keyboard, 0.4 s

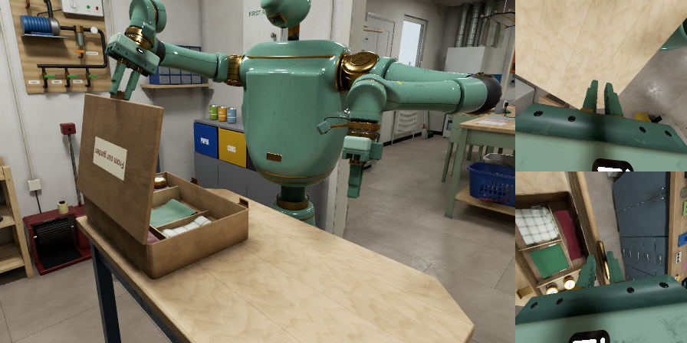R -323 57 798, -24 86 -44, -64 -48 -59, 22. L 216 256 683, -8 99 -15, 49 17 86, 13. Base. Camera 438, 0 30 95, 100 -1 0

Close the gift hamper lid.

R> d30 f12 w28 e1 j3 x4
